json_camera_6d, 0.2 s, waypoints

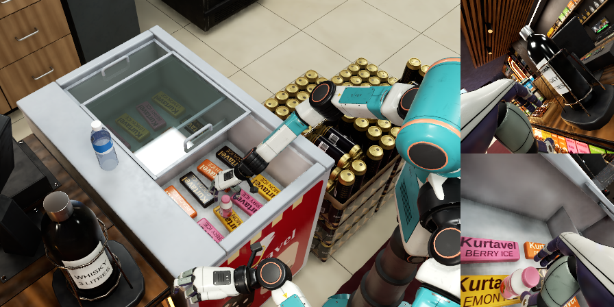R -18 158 1821, 1 61 79, -100 4 -2, 55, tips 15 13 122, 21 82 123, 4 82 123, -12 81 120, -28 84 106. L -98 325 1207, -57 51 64, 82 32 47, 55, tips 16 -12 122, 24 -82 123, 6 -82 123, -9 -31 78, -18 -32 70. Camera 1683, -1 -61 -79
{"right": {"position": [-0.018, 0.158, 1.821], "rotation": [0.038, 0.793, -0.607, -0.999, 0.036, -0.017], "gripper": 0.055, "thumb": [0.015, 0.013, 0.122], "index": [0.021, 0.082, 0.123], "middle": [0.004, 0.082, 0.123], "ring": [-0.012, 0.081, 0.120], "little": [-0.028, 0.084, 0.106]}, "left": {"position": [-0.098, 0.325, 1.207], "rotation": [-0.038, -0.796, 0.604, 0.821, 0.320, 0.473], "gripper": 0.055, "thumb": [0.016, -0.012, 0.122], "index": [0.024, -0.082, 0.123], "middle": [0.006, -0.082, 0.123], "ring": [-0.009, -0.031, 0.078], "little": [-0.018, -0.032, 0.070]}}

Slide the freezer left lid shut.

{"right": {"position": [-0.017, 0.145, 1.804], "rotation": [0.030, 0.788, -0.614, -1.000, 0.029, -0.011], "gripper": 0.055, "thumb": [0.015, 0.013, 0.122], "index": [0.021, 0.082, 0.123], "middle": [0.004, 0.082, 0.123], "ring": [-0.012, 0.083, 0.120], "little": [-0.028, 0.084, 0.106]}, "left": {"position": [-0.098, 0.326, 1.207], "rotation": [-0.038, -0.796, 0.604, 0.821, 0.320, 0.473], "gripper": 0.055, "thumb": [0.016, -0.012, 0.122], "index": [0.024, -0.081, 0.123], "middle": [0.006, -0.082, 0.123], "ring": [-0.009, -0.031, 0.078], "little": [-0.018, -0.033, 0.071]}}
